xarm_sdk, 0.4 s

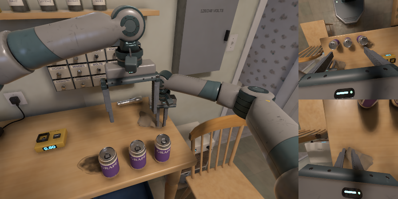R 689 -268 907, 0 0 -100, 18 98 0, 25. L 514 -94 1155, 0 0 -100, 0 100 0, 128. Camera 142 -29 1458, 79 -25 -56, -30 -95 0
right.set_servo_cartesian([689.4, -267.9, 906.6, 179.9, -0.1, 169.7])
right.set_gripper_position(163)
left.set_servo_cartesian([514.1, -93.7, 1154.6, 179.9, -0.1, 180.0])
left.set_gripper_position(850)

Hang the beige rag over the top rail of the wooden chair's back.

right.set_servo_cartesian([685.3, -264.6, 906.8, 179.9, -0.2, 163.5])
left.set_servo_cartesian([513.9, -93.6, 1154.7, 179.9, -0.1, 180.0])
